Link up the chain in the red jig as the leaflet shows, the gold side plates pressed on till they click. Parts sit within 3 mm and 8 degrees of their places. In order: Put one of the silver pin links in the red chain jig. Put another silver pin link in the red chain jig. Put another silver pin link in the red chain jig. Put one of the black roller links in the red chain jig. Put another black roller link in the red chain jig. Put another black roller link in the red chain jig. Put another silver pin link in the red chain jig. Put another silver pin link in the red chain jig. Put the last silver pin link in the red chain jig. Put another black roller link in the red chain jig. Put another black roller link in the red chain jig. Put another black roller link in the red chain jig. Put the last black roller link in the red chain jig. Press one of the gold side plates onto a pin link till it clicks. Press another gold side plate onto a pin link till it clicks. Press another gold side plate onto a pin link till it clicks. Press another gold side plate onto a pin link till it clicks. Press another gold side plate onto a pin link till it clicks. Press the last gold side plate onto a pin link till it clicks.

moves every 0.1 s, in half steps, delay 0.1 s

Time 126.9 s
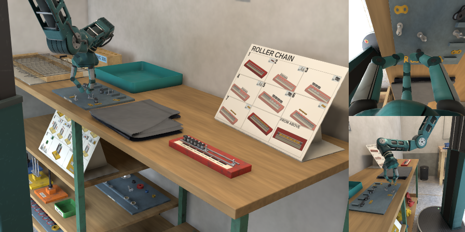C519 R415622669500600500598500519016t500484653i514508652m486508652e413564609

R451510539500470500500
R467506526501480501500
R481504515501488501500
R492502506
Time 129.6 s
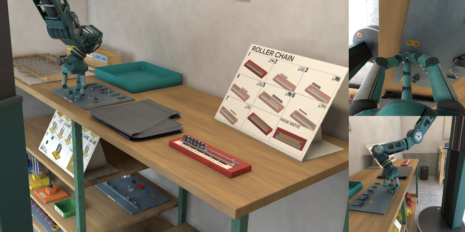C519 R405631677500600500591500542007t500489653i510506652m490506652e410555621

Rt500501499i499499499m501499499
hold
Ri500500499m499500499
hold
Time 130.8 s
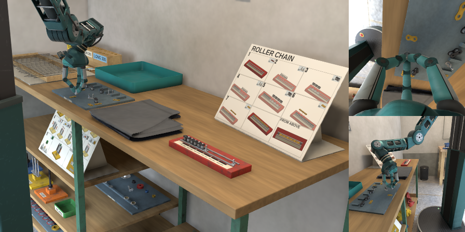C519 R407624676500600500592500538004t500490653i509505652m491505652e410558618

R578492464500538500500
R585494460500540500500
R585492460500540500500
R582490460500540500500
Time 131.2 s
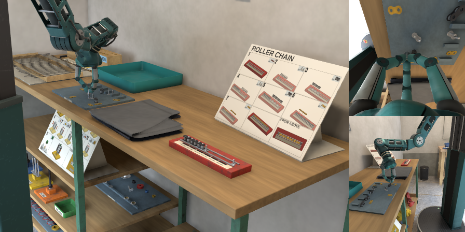C519 R422622669500600500599500512004t500490653i509505652m491505652e416563609

R581486458499540499500
R580490457499540499500
R580496457499540499500i499498499m501498499
R580500454500540500500
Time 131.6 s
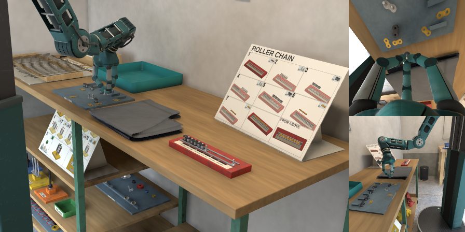C519 R439620660500600500599501483004t500490653i508505652m491505652e422566601

R577500454500540500500
R575500453499540499500
R574500452499538499500i499498499m501498499
R572500450499538499500i499498499m501498499
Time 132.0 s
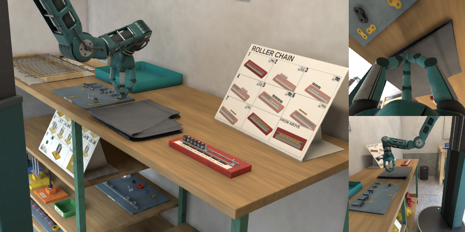C519 R456620650499600500589501455003t500490653i508505652m491505652e427567595

R569500447500540500500i500498499m501498499
R569500445500540500500i500498499m500498499
R568502443499540499500i500498499m500498499
R565500443499540499500i499498499m500498499
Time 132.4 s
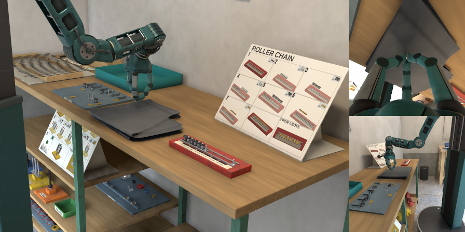C519 R471620639499600500573501432004t500490653i509505652m491505652e431567589

R562498440499540499500i499498500m501498500
R561498439500540497500i500498500m501498500
R559500438500540497500t500504498i500498500m501498500
R556500435500540500500i499498499m501498499
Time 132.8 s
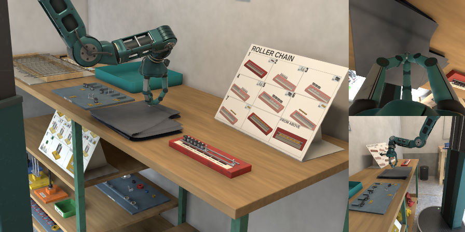C519 R484620627499600500550500414004t500490653i509505652m491505652e434567583

R556498432500538500500i499498499m501498499
R555498431499538499500i499498499m501498499
R551500429499540499500i500498499m500498499
R548500427499540499500i500498499m500498499
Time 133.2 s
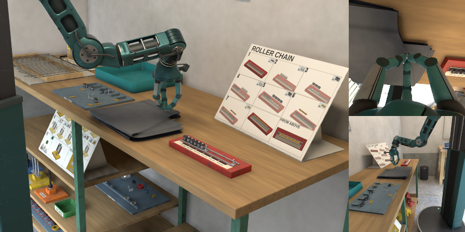C519 R496619613499600500524501403003t500491652i509505652m491505652e438567577

R546500425499540499500i500498499m500498499
R546500425499540499500i500498500m501498500
R546500422500540500500i500498500m501498500
R545500421500540500500i500498500m501498500
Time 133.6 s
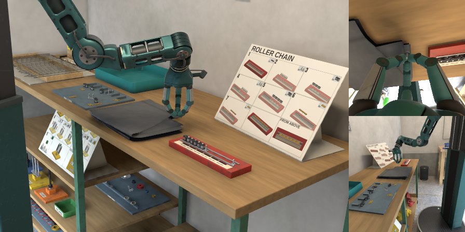C519 R506620597499600500495500400004t500491652i509505651m491505652e440566571

R541500420499540499500i499498499m501498499
R539500418499538499500i499498499m501498499
R539500418499538499500i499498499m501498499
R538502417499540499500i500498500m501498499
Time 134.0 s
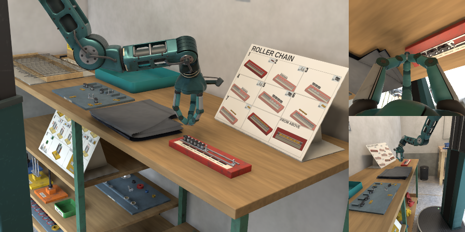C519 R515620581499600500466500406004t500491652i509505652m491505652e443565565

R538504417499540499500i500498500m501498499
R538502414499540499500i500498500m501498499
R536504416500540500500i499498499m501498499
R531506424500536500500i499498499m500498499
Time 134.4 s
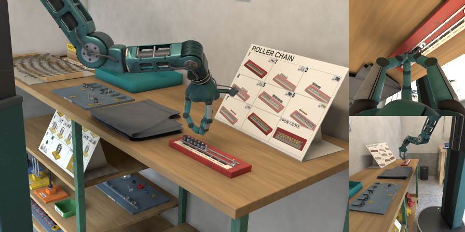C519 R523620563500600500441500419004t500491652i509505652m491505652e447562558

R525506439499530499500i499498499m500498499
R517506459499520499500i500498499m501498499
R511504477499512499500i500498499m501498499
R504502490i500498500m501498500
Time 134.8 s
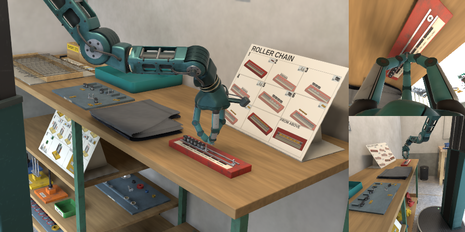C519 R529621550499600500425500434004t500491652i509505652m491505652e451558553

R500500497i500498500m501498499
Ri500498500m501498499
Ri499498499m501498499
Ri499498499m501498499
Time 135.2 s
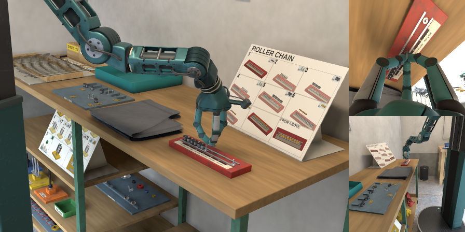C519 R529622548500600500423500436004t500491652i509505652m491505652e452558553

Ri499498499m500498499
Ri500498500m500498500
Ri500498500m501498500
Ri500498500m501498500
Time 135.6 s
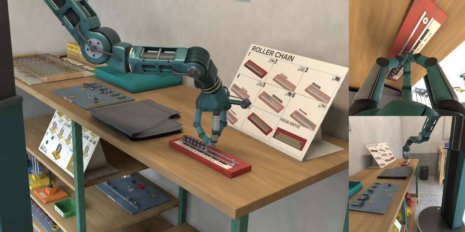C519 R529622548500600500423500436004t500491652i509505652m491505651e452558553

Ri499498499m501498499
R500500500501502499500i500498499m501498499
R501508499507502493500t500503499i500499500m500499500
R500516497512504484500t500502499i500499500m500499500
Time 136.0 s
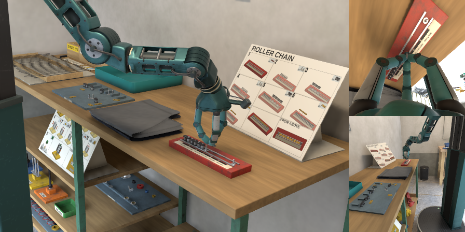C519 R529622549500600500423500436003t500491652i509505652m491505652e451558553

R497522497516502480500i500499500m500499500
R496522496516502480500i500499500m500499500
R497520497510500487500t500502499i500499500m500499500
R499516499i500499500m500499500
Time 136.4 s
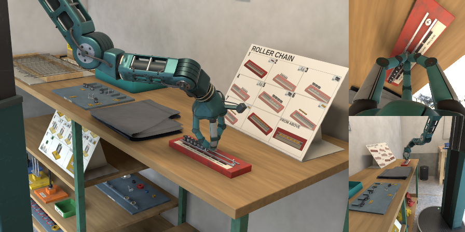C519 R529626548513599510423516438004t500490653i509505652m491505652e446561551

R499510501i500499500
R497504500
hold
R497500497
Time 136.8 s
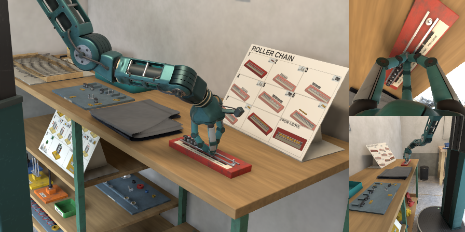C519 R529628548515598512423519438004t500490653i509505652m491505652e445562551

R500500500495500509500
R503500503488500516500
R507500507484500520500
R507502507484500520500
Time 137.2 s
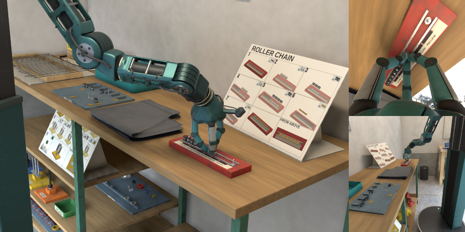C519 R529628548509599508423512438004t500490653i509505652m491505652e448560551

R504500504490500513500
R501500501496500504500
hold
hold
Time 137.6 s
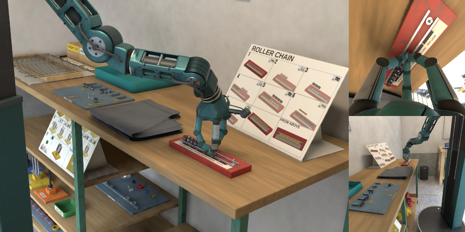C519 R529628549500600500422500437004t500490653i509505652m491505652e453557553

hold
R500500500
hold
hold
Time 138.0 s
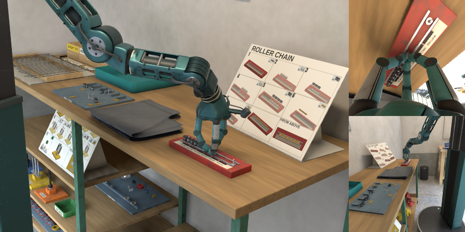C519 R529628549500600500422500437004t500490653i509505652m491505652e453557553

Rt500501500
Rt500501500
Rt500499500i501501500m499501500
Rt500498500i502501500m498501500
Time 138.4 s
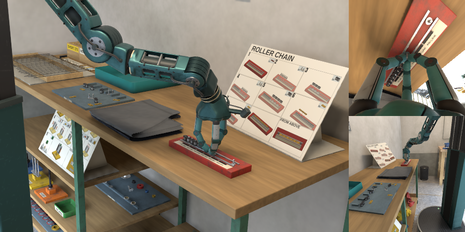C519 R529628549500600500422500437005t500490653i509505652m491505652e453557553

Rt500497500i503502500m497502500
Rt500497500i503502500m497502500
Rt500490499i507504500m493504500
Rt500489499i507504500m493504500
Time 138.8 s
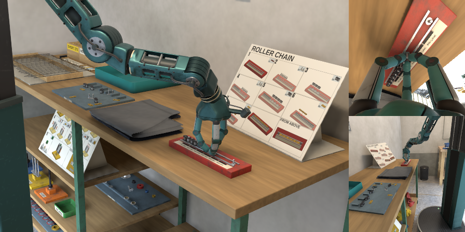C519 R529628549500600500422500437010t500488653i512507652m488507652e453557553

Rt500493500
hold
R500494500
R500484500
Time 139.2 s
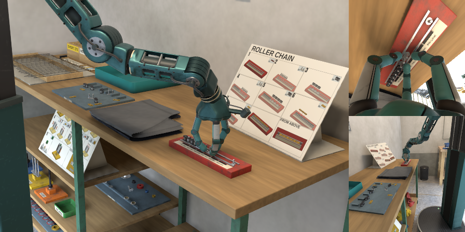C519 R529628549500600500422500437026t500478652i518510652m482511652e453557553

R499474499
R500468500
R500472500
R500484500
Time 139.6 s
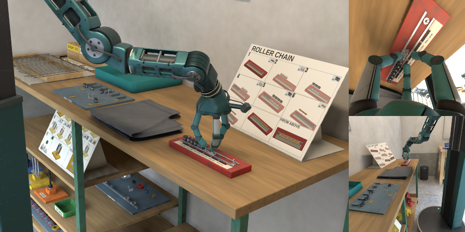C519 R529624548500600500422500437027t500479653i519511652m481511652e452558553

hold
R500500500
hold
hold
R482494522500494500500t500505500i496498500m504498500
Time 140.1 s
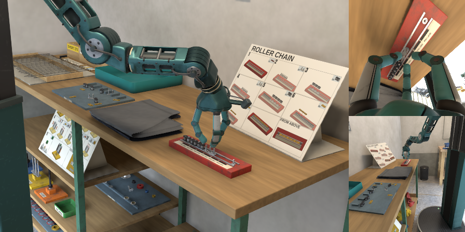C519 R529622548500600500422500437027t500479653i519511652m481511652e452558553

R463490545500490500500
R442492569500486500500i496498500m504498500
R433494582500484500500t500506497i492495496m508495496
R427496588499482501500t500501500i499499500m501499500
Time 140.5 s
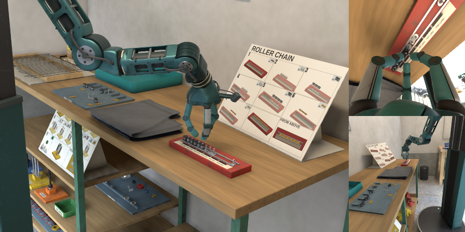C519 R521620559501600500427500431018t500483653i515509652m485509652e445563557

R426496587500482503500
R426498587501484501500
R427500588501484501500
R427500588501484501500
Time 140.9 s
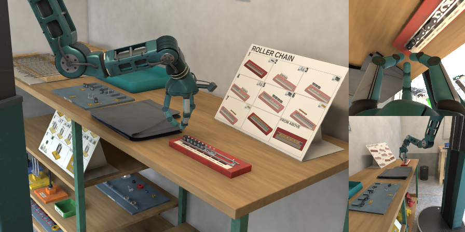C519 R505619577500600499436500423016t500484653i514508652m486508652e430571564

R427500588501482501500
R426500587501482501500
R429500587501484501500
R429502587501484501500
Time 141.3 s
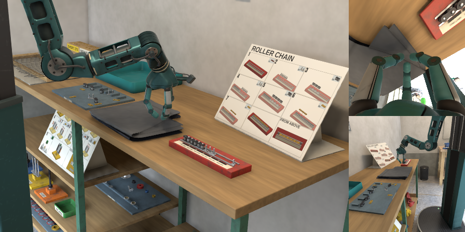C519 R490619595500600499446500416016t500484653i514508652m486508652e418575568

R429502587500484500500
R426502587501482501500
R427502588501482501500
R429502587501484501500
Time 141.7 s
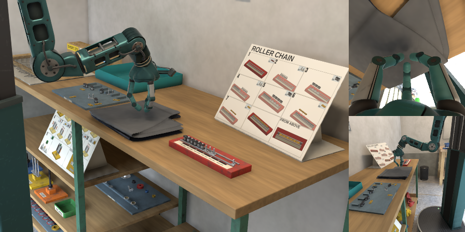C519 R475620614500600499457499410016t500484653i514508652m486508652e410576570

R429502587501484501500
R427502585501484501500
R426504587501484501500
R427504588503482500500
